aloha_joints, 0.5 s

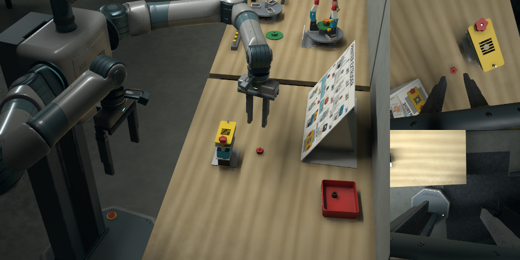R joints 115 63 -83 131 -62 104 -108, 396 -300 363, 0 0 -100, 0 -100 0, 128. L joints 88 39 -90 100 89 -89 -33, 609 212 153, 0 -1 -100, -100 7 0, 42. Torso joints 759. Base. Camera 1057 -1227 1333, -34 70 -63, 92 40 -5
[1.544, 0.686, -1.570, 1.754, 1.549, -1.559, -0.577, 0.33, 1.999, 1.100, -1.444, 2.280, -1.079, 1.812, -1.886, 1.00, 0.759, 0.000, 0.000, 0.000]

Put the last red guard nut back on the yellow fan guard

[1.418, 0.685, -1.627, 1.692, 1.428, -1.435, -0.357, 0.33, 1.992, 1.101, -1.439, 2.282, -1.082, 1.813, -1.884, 1.00, 0.761, 0.000, 0.000, 0.000]
